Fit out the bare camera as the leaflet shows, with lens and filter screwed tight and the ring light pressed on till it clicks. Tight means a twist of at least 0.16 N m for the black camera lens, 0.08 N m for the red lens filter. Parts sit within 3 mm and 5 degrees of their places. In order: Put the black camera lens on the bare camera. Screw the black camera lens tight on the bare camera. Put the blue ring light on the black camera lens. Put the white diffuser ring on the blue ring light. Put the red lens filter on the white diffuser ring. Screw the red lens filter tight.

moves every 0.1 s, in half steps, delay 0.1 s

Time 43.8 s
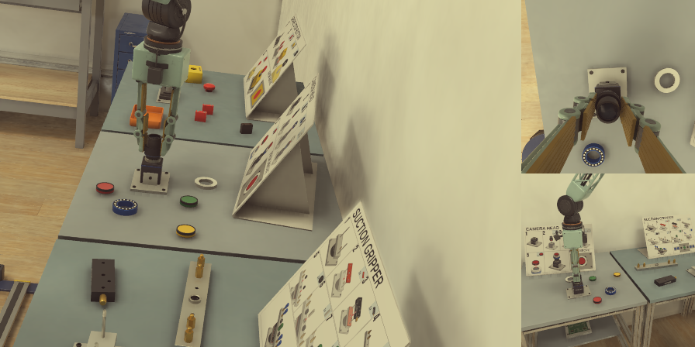C524 R460686701500600500596500473042e413518632

hold
R500498500500500500500
hold
R500498500500500500511
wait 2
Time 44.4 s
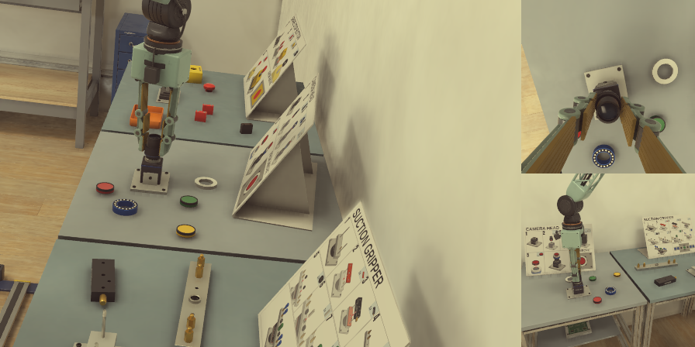C524 R460686701500600500595500470044e413518632

hold
R500502500500496500500
R498502500500468500500
R498500500500436500500
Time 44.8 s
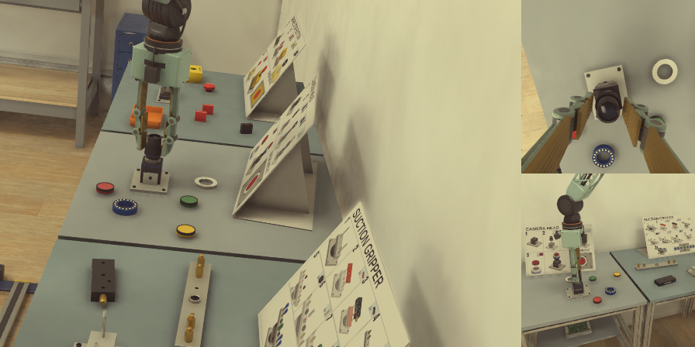C524 R460686701500600500596500474053e412518632

R500500500500420500500
R502500500500418500500
R500500500500418500500
R500500500500418500500
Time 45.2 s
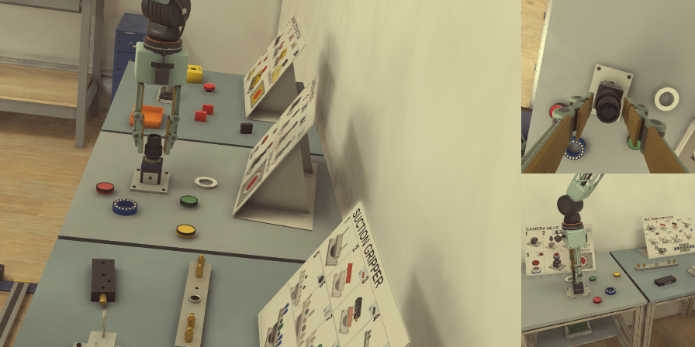C524 R460686701500600500595500532053e412518632

R500500500500418500500
R500500500500418500500
R500500500500418500500
R500500500500418500500
